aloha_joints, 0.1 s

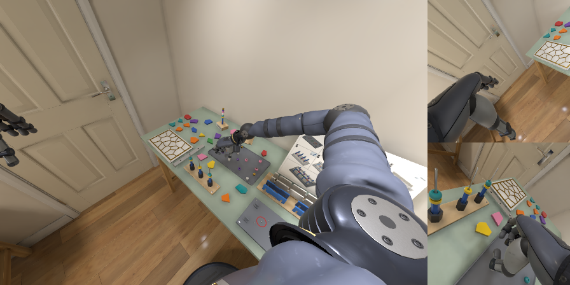R joints 88 67 -120 93 99 -23 -17, 536 -346 78, 0 0 -100, 82 57 0, 13, tips 17 27 106, 17 66 108, 6 43 74, -10 40 66, -22 39 59. L joints 77 36 -35 106 55 -115 42, 549 217 438, 0 0 -100, -100 0 0, 96, tips 15 12 123, 21 -106 124, 4 -106 125, -13 -107 122, -28 -104 102. Torso joints 748. Base. Head -31 44. Camera 121 -42 664, 62 -37 -69, -51 -86 0
[1.344, 0.634, -0.613, 1.849, 0.959, -2.010, 0.737, 1.00, 0.015, 0.012, 0.123, 0.021, -0.106, 0.124, 0.004, -0.106, 0.125, -0.013, -0.107, 0.122, -0.028, -0.104, 0.102, 1.544, 1.170, -2.091, 1.630, 1.730, -0.395, -0.293, 0.13, 0.017, 0.027, 0.106, 0.017, 0.066, 0.108, 0.006, 0.043, 0.074, -0.010, 0.040, 0.066, -0.022, 0.039, 0.059, 0.748, 0.000, 0.000, 0.000, -0.538, 0.759]

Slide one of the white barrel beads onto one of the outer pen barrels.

[1.344, 0.634, -0.612, 1.848, 0.959, -2.010, 0.737, 1.00, 0.015, 0.012, 0.123, 0.021, -0.106, 0.124, 0.004, -0.106, 0.125, -0.013, -0.107, 0.122, -0.028, -0.104, 0.102, 1.390, 1.179, -1.977, 1.488, 1.972, -0.400, -0.621, 0.13, 0.017, 0.028, 0.106, 0.017, 0.066, 0.108, 0.006, 0.044, 0.074, -0.010, 0.040, 0.066, -0.021, 0.039, 0.059, 0.748, 0.000, 0.000, 0.000, -0.535, 0.760]
